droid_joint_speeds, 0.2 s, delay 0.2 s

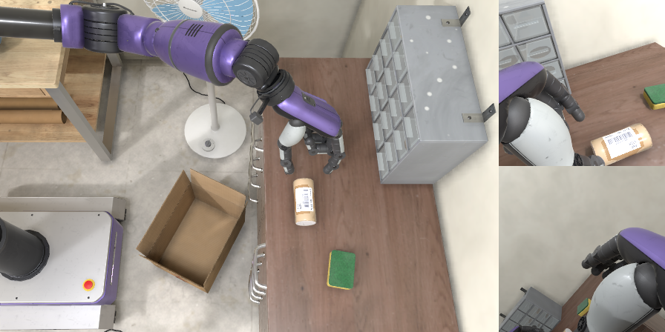R joints -5 28 27 142 57 -50 81, 639 -401 1158, 55 84 -6, 84 -55 -2, 168, tips 26 -18 216, 37 182 218, 7 183 219, -22 184 213, -49 181 180. L joints 71 15 -45 62 49 -65 38, 1061 110 963, 0 -42 -91, -100 0 -1, 48, tips 26 -30 218, 26 -134 219, 11 -76 130, -18 -70 115, -37 -68 104. Torso joints 430. Camera 868 -316 2033, 3 37 -93, 100 -1 2

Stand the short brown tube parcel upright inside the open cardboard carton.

[0.00, 0.00, 0.00, 0.00, 0.00, 0.00, 0.00, 0.00, 0.000, 0.000, 0.000, 0.000, 0.000, 0.000, 0.000, 0.000, 0.000, 0.000, 0.000, 0.000, 0.000, 0.000, 0.000, -0.12, -0.06, -0.02, -0.03, -0.11, 0.14, 0.04, 0.73, 0.000, 0.000, 0.000, 0.000, 0.000, 0.000, 0.000, 0.000, 0.000, 0.000, 0.000, 0.000, 0.000, 0.000, 0.000, 0.000]
